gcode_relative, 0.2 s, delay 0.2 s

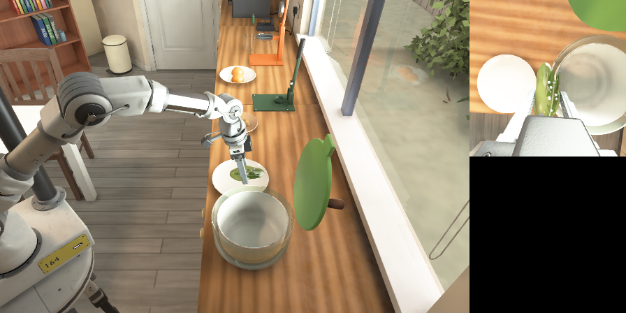R 250 602 1080, 15 14 -98, 70 -72 0, 44. Camera 731 73 1786, -53 53 -66, 71 70 0

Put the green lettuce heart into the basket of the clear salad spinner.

G91 G1 X33.3 Y-25.5 Z-6.0 A0.0 B0.0 C0.0 S40.5
